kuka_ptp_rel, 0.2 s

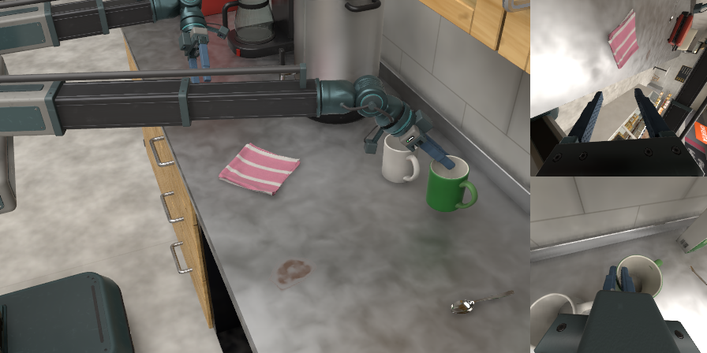R joints 20 231 231 -3 -43 4, 1026 -530 120, 68 -28 -68, -38 -92 0, 9. L joints -2 105 99 55 -96 -161, 622 -48 148, -14 -81 -56, 29 -58 76, 59. Torso joints 674. Camera 351 -1346 890, 24 74 -62, 94 -34 -4

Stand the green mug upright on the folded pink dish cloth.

R: PTP_REL {A1 0.12, A2 -6.4, A3 -6.4, A4 0.14, A5 -0.02, A6 -0.18}
R: GRIP(0.0)
